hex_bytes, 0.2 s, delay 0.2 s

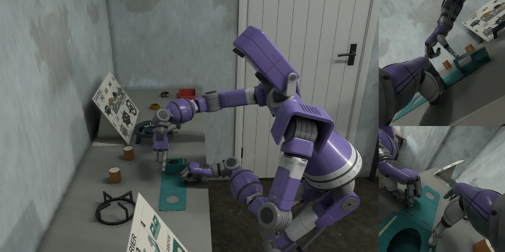R -135 874 1367, 0 95 -31, 1 -31 -95, 79, tips 14 -20 119, 15 106 124, 6 44 74, -10 40 66. L -51 936 1344, -66 75 3, 75 66 -3, 0, tips 21 -44 81, 17 -48 125, 6 -44 74, -10 -40 66. Base. Camera 946, -1 45 89, 100 3 0

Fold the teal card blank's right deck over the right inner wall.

80181B80A8008008002EE800800800800800800800800800800800800800800800800800800FFF800800800800800800800800800800800800800800800
